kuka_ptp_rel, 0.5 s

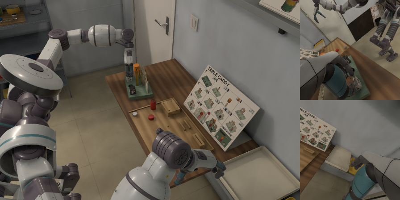R joints 113 75 -39 105 79 -95 24, 676 -497 336, 0 0 -100, 100 0 0, 119, tips 21 -14 152, 30 130 154, 6 130 155. L joints 140 77 -105 89 129 -85 -84, 646 505 89, -1 1 -100, 7 100 1, 31, tips 20 -29 153, 34 -81 154, 9 -80 155. Torso joints 283. Camera 386 -908 1122, 21 71 -67, 96 -28 0

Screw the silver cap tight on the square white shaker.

R: PTP_REL {A1 -0.02, A2 -0.06, A3 -0.04, A4 -0.10, A5 -0.05, A6 0.02, A7 -0.04}
L: PTP_REL {A1 -1.07, A2 10.98, A3 3.65, A4 15.54, A5 -20.82, A6 23.63, A7 51.76}
L: GRIP(35.5)
L: SET_thumb({thumb_x 0.5, thumb_y -4.7, thumb_z 0.0})
L: SET_middle({middle_x 0.0, middle_y -1.4, middle_z -0.3})
